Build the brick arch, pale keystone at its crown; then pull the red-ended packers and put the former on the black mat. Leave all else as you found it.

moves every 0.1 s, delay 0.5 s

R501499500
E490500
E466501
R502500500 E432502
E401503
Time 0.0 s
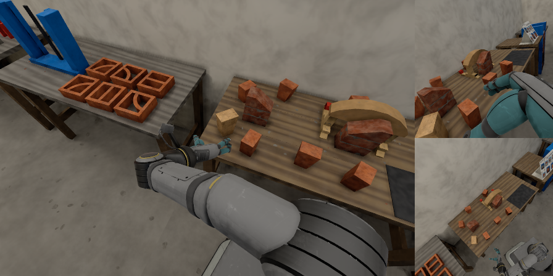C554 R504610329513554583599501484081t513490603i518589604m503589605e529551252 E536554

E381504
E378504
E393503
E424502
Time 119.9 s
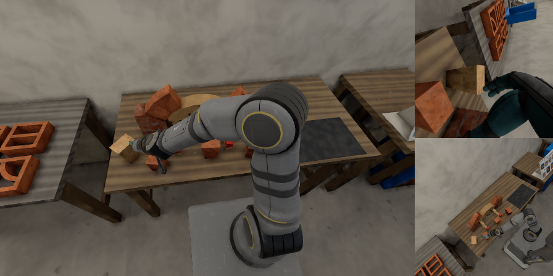C555 R446646340506584554400501509080t513493604i518586605m503585605e525552297 E492555

hold
R501511503
R501523506
R502534509
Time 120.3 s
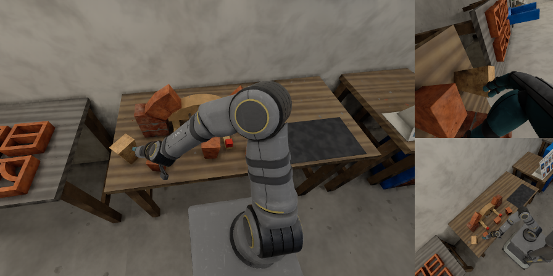C555 R446653340505584555400500509080t513493604i518586605m503585605e524557305 E492555

R502538509
R502537508
R502532507
R501521505
R501511503
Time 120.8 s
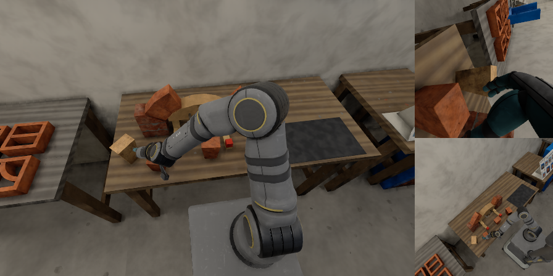C555 R446658341505584555400500509080t513493604i518586605m503585605e524561311 E492555

hold
hold
hold
R501499500
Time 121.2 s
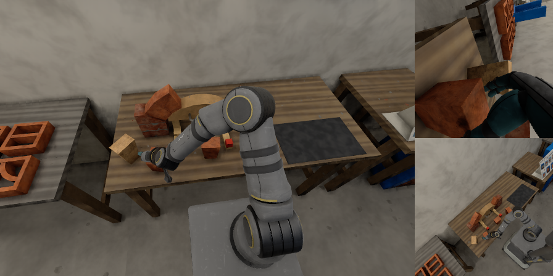C555 R446668343505584555400500509080t513493604i518586605m503585605e523569317 E492555

Rt500507500i500493500m500494500
Rt500513500i500487500m500488500
Rt500513500i500487500m500487500
Rt500512500i500487500m500488500
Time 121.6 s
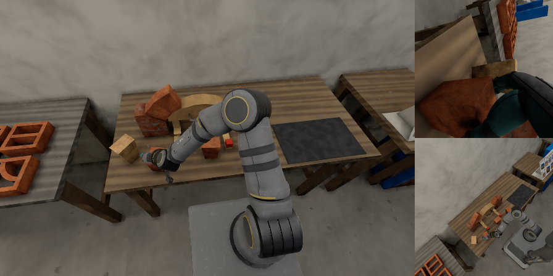C555 R446671344505584555400500509080t513493604i518586605m503585605e522572319 E492555

Rt500513500i500487500m500488500
Rt500507500i500496500m500499500
Rt501521498i499489499m500496499
Rt502534493i499481497m501492498
Rt503537491i499477496m501489498
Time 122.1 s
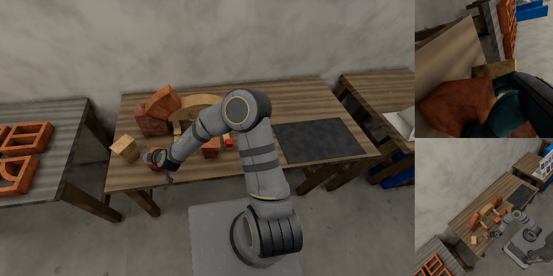C555 R446671344505584555400500509055t513505604i518573605m503573605e523571319 E492555

Ri499476496m501488498
hold
hold
hold
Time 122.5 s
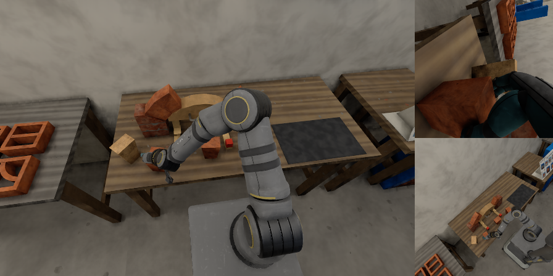C555 R446671344505584555400500509052t513508604i518572605m503572605e522571319 E492555

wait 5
R500486500
R500471501499502500500
R504453504498506501500
R511442507496511501500e507453455
R523442516493516500500e507453447
R535446524491521499500e506459444
R543452531490524499500t499535491i500476496m500488498e509469453
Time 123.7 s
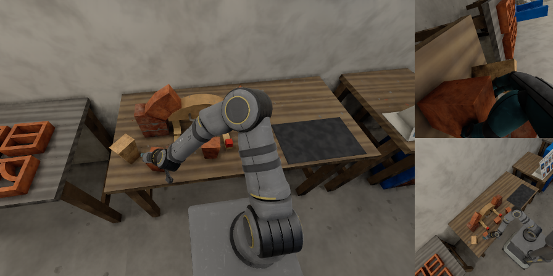C555 R446668344505584554400500509052t515508605i518572605m504572605e523569317 E492555

R546455534489526499500e515479466
R548458535489526499500e520488480
R550461535489525499500
R551462534489524500500
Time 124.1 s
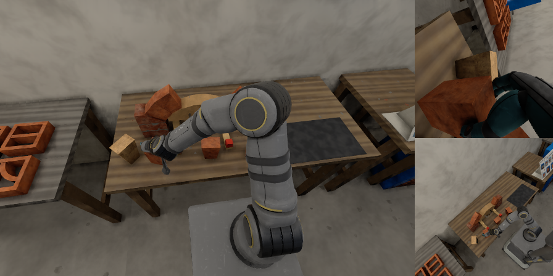C555 R453652348514587547403502524052t515508605i518572605m504572605e526555303 E492555

R552462534490524501500
R552462534491523502500
R552462535493522504500
R553462535495522505500
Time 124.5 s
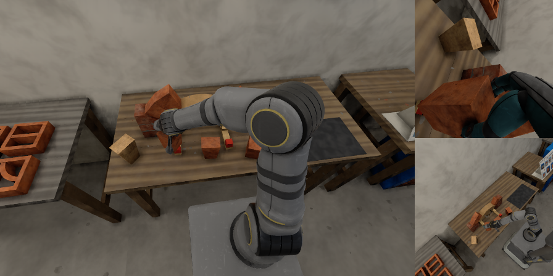C555 R468639359527591531414508550052t513508605i519572605m504572605e531549294 E492555

R553462535497521507500
R554462534498520509500
R554462534500520510500e517501500
R554463534501519511500e517502501
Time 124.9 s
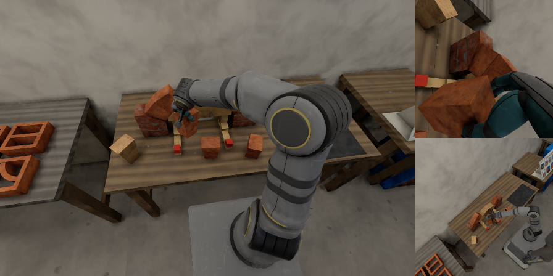C555 R483629368531594515428513568052t513508605i519572605m504573605e536548292 E492555

R554465535502519511500t503535491m499487498e517504504
R554469537503520512500e517507509
R552476541503521512500e517511516
R543495544501520511500
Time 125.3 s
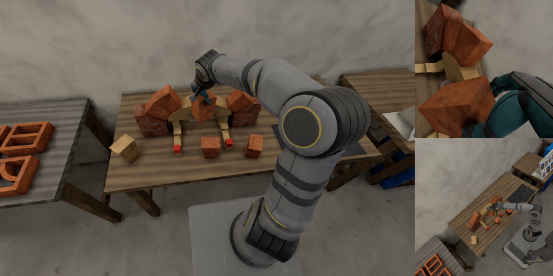C555 R499617379525597505444510583052t513508605i519572605m504573605e541548291 E492555

R531516546500518509500
R517536541499514506500
R508548533499510504500
R503547521499506502500
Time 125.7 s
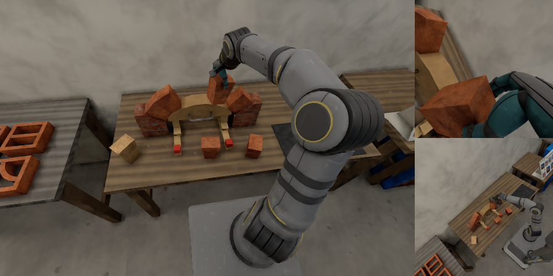C555 R518606393512599503466502594052t513508605i519572605m503572605e548550294 E492555

R501538510
R500523503
R499511500
hold
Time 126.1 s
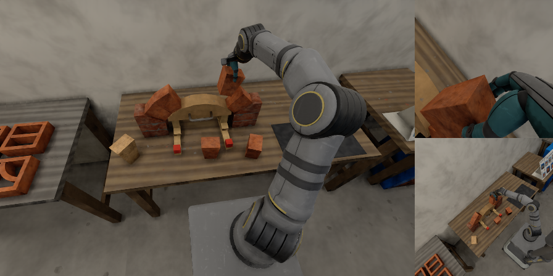C555 R526615406503600500483501599052t513508605i518572605m503572605e551558305 E492555

hold
hold
hold
hold
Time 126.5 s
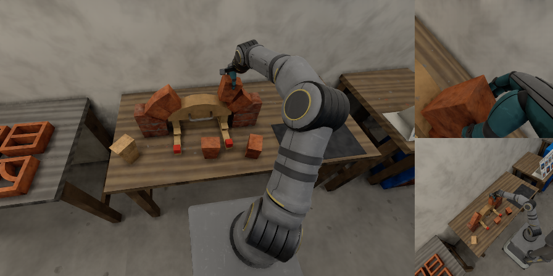C555 R526625409503600499486501599052t513508605i518572605m503572605e550561309 E492555

hold
R501496499
hold
hold
hold
